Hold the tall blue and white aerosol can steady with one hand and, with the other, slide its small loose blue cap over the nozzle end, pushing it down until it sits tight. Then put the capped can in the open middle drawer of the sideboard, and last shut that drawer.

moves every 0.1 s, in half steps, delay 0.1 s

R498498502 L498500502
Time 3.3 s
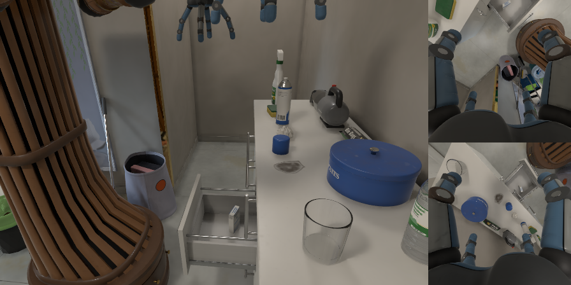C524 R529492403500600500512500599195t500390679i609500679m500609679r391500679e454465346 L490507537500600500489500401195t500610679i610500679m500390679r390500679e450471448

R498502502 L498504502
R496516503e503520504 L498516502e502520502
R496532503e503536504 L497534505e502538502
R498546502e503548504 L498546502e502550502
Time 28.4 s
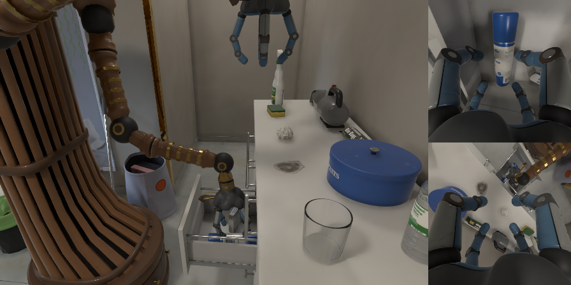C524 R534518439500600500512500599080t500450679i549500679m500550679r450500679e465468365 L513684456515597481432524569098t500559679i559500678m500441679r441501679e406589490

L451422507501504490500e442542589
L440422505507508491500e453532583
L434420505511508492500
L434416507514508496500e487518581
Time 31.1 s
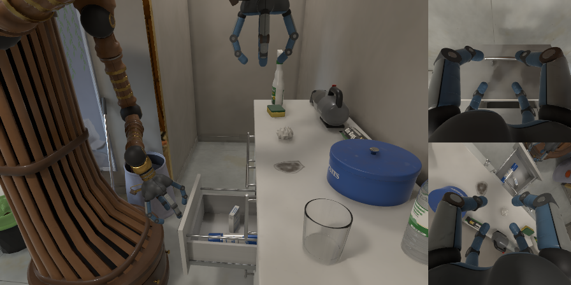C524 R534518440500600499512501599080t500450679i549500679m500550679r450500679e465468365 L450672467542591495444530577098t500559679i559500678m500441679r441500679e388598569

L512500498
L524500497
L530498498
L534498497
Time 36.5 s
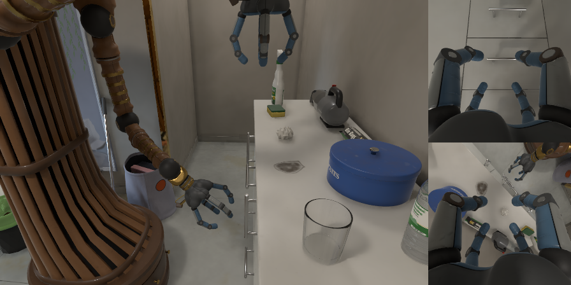C524 R534518440500600499512501599080t500450679i549500679m500550679r450500679e465468365 L501671460570571492458551575099t500559679i559500678m500440679r441500679e389602547

done
